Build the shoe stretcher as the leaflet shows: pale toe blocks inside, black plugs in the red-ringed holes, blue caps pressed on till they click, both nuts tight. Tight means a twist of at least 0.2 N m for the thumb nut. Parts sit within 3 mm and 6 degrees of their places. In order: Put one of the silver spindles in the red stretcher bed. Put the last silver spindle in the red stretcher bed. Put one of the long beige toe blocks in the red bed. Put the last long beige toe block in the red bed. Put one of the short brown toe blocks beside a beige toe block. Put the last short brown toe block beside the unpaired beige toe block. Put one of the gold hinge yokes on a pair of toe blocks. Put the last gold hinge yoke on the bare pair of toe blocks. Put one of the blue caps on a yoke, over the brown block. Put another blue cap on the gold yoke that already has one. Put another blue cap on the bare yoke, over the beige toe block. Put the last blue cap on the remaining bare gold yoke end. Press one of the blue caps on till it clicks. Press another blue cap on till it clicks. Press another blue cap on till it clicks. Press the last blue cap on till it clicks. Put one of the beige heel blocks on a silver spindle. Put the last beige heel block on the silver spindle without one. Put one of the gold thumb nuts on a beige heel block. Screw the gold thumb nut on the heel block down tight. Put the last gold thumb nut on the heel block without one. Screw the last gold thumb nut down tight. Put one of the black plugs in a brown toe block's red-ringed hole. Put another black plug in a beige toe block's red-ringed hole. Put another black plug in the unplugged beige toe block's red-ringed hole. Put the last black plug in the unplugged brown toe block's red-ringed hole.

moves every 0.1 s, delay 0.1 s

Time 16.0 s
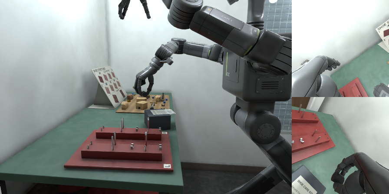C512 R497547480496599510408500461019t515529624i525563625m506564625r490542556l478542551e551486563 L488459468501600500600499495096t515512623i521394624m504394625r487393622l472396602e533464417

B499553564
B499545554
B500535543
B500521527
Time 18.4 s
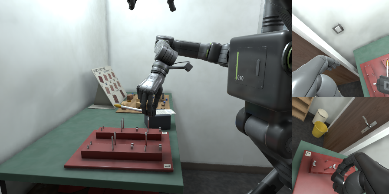C512 R507550415491599505451500413019t516529624i523563625m507563625r490543555l478542551e525487512 L507467392499600500598501520096t515512623i521394624m504394625r487393622l472396602e555460336

R520506473500479500500 L530512460500498499500e544490456
R521509473500479500500 L530512461e547492459
R520512475500480500500 L530511462500498500500e545499462
R518524479500482500500 L531512462e539509465
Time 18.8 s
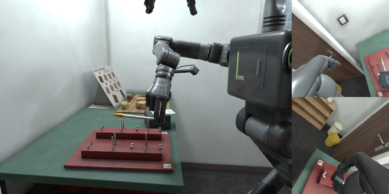C512 R514554404490599503478500402019t516529624i523563625m507563625r490543555l478542551e522489504 L519473376500600500597500522096t515512623i521394624m504394625r487393622l472396602e572457318

R514535483499486500500 L530512462500498500500
R508537490499492500500t502532487 L529512462
R503530497 L527511465500498499500
R501518501 L519507478
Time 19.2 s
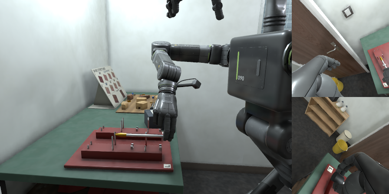C512 R519567398490599501494500400019t515529624i523563625m507563625r490543555l478542551e519496497 L530478361499600501597500524096t515512623i521394624m504394625r487393622l472396602e586462305

L509502492
L502499501499500500500
hold
hold
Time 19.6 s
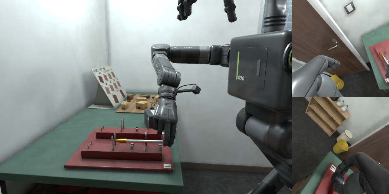C512 R519570398490599501494500400019t515529624i523563625m507563625r490543555l478542551e519500497 L534480357500600501597500526096t515512623i521394624m504394625r487393622l472396602e591466301

hold
L502498501
L502497502
L502497502
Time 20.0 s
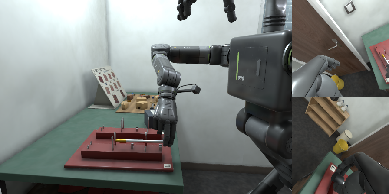C512 R519570398490599501494500400019t515529624i523563625m507563625r490543555l478542551e519500497 L534479357500600500597500526096t515512623i521394624m504394625r487393622l472396602e591466301

hold
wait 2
R500500503500501500500
R500502504500502499500
R500504504
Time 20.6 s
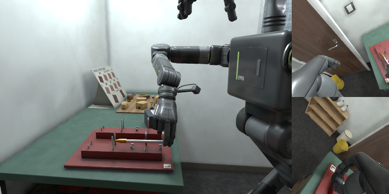C512 R519570398490599501494500400019t515529624i523563625m507563625r490543555l478542551e519500497 L534479357500600500597500526096t515512623i521394624m504394625r487393622l472396602e591466301

R500504502
R501505502
R501505501
R501504501
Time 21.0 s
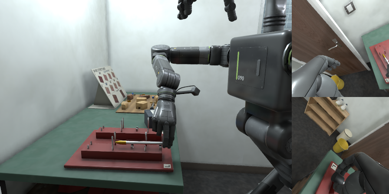C512 R519572399491600501492500400019t515529624i523563625m507563625r490543555l478542551e519501497 L534479357500600500597500526096t515512623i521394624m504394625r487393622l472396602e591466301

R500502501
R501502501
R501502501t504532486i498482493m498483491
R501502501
